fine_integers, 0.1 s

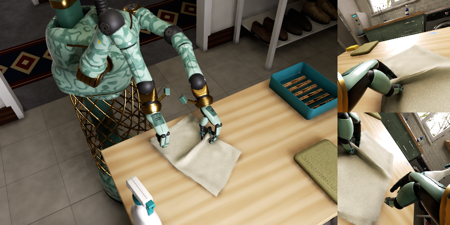R 337 -280 830, -8 -8 -99, 70 -71 0, 8, tips 13 24 104, 13 54 105, 6 37 62. L 473 -196 791, -13 -47 -88, -96 28 -1, 8, tips 15 -25 104, 13 -55 104, 5 -36 61. Camera 591 -831 1626, -25 63 -73, 95 31 -6
33673,-27958,83026,28614,11668,-1647,819,1285,2447,10428,1333,5372,10480,558,3680,6179,47340,-19583,79129,16208,-21718,4258,762,1466,-2532,10374,1309,-5470,10450,540,-3638,6147

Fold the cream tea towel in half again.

31136,-26389,82681,29030,9876,-2878,181,1309,2693,10355,1348,5091,10411,557,3678,6225,47265,-19564,78784,16225,-21728,4174,939,1307,-2329,10398,1255,-5664,10544,536,-3646,6169
